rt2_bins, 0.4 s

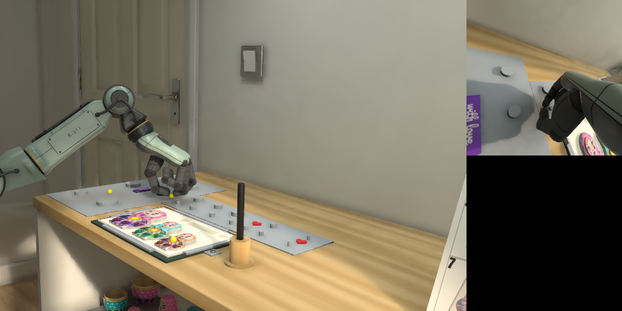R 570 -370 813, 0 0 -100, 44 -90 0, 0, tips 22 43 129, 25 67 131, 8 53 78, -13 50 70. Camera -414 -1090 1140, 86 48 -18, 49 -87 3

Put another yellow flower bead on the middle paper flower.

0 116 121 143 128 128 128 255 128 128 128 128 128 128 128 128 130 128 128 129
